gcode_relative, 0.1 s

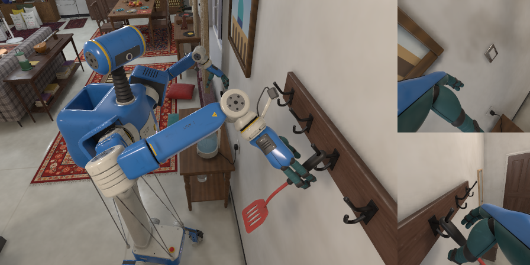R 674 -375 1062, 73 17 -66, 22 -97 0, 63, tips 15 7 124, 21 86 126, 4 86 125. L 387 495 764, 0 0 -100, -100 0 0, 96, tips 15 12 123, 21 -106 124, 4 -106 125. Base. Camera 504 -796 1518, -14 74 -65, 99 15 -4

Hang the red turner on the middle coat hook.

T1 G91 G1 X-4.5 Y-1.6 Z3.6 A0.0 B0.0 C0.0 S96.0
T1 M100 (thumb) 0.0 -5.9 -0.5
T1 M100 (index) 0.0 5.1 0.1
T1 M100 (middle) 0.0 6.5 0.1
